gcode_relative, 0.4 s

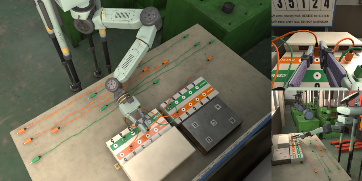R 865 -94 111, 99 0 -16, 0 -100 0, 13. Base. Camera 1114 -344 1009, -41 32 -86, 60 80 1

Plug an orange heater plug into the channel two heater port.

G91 G1 X5.1 Y-2.4 Z-5.3 A0.0 B-0.2 C-0.1 S0.1
